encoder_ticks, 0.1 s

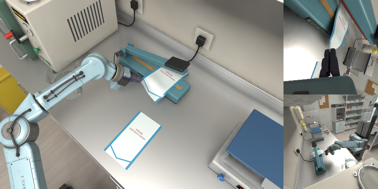R joints 112 -70 85 77 30 62 105, 675 227 105, 62 -46 -63, 51 -38 77, 1. Torso joints 413. Base. Camera 304 -141 799, 40 37 -84, 67 -74 -1
3317,1250,3018,2926,2392,2759,3247,1,413,0,0,2048

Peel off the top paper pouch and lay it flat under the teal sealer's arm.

3312,1253,3024,2942,2407,2732,3234,0,413,0,0,2048
